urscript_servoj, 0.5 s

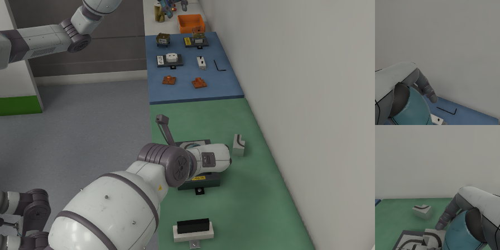R joints 126 88 -93 126 73 -37 78, 677 -320 75, 17 65 -74, 96 -29 -4, 21, tips 22 30 153, 23 86 155, 9 56 79. L joints 101 41 -26 110 49 -102 71, 810 241 269, 24 -42 -87, -90 -44 -3, 34, tips 21 -21 153, 21 -95 154, 8 -55 93. Torso joints 280. Camera 392 -910 718, 29 72 -63, 93 -37 0
servoj([2.2052, 1.5332, -1.6156, 2.1920, 1.2810, -0.6504, 1.3535]) # right
rq_move(210) # right
set_thumb([0.022, 0.030, 0.153]) # right
set_index([0.023, 0.086, 0.155]) # right
set_middle([0.009, 0.056, 0.079]) # right
servoj([1.7579, 0.7205, -0.4493, 1.9147, 0.8628, -1.7731, 1.2449]) # left
rq_move(182) # left
set_thumb([0.021, -0.021, 0.153]) # left
set_index([0.021, -0.095, 0.154]) # left
set_middle([0.008, -0.055, 0.093]) # left
set_torso([0.280])

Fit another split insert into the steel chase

servoj([2.1801, 1.5485, -1.6269, 2.2122, 1.2102, -0.6000, 1.3791]) # right
rq_move(243) # right
set_thumb([0.024, 0.050, 0.149]) # right
set_index([0.026, 0.066, 0.150]) # right
servoj([1.7576, 0.7211, -0.4487, 1.9157, 0.8632, -1.7733, 1.2452]) # left
set_thumb([0.021, -0.020, 0.153]) # left
set_index([0.022, -0.096, 0.154]) # left
set_middle([0.009, -0.055, 0.093]) # left
